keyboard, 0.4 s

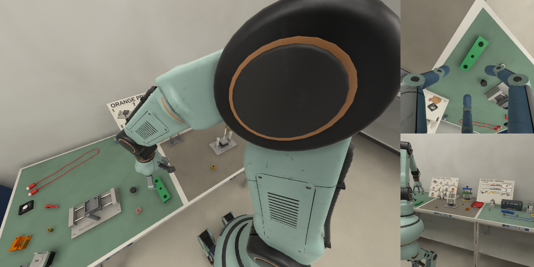R -189 521 245, -8 100 4, -77 -4 -64, 76, tips 0 -46 147, 40 23 146, -40 23 147. Base. Head -31 48. Camera 652, 0 74 67, 100 0 0

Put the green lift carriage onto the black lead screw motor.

> a4 f42 s19 k1 e1 l3
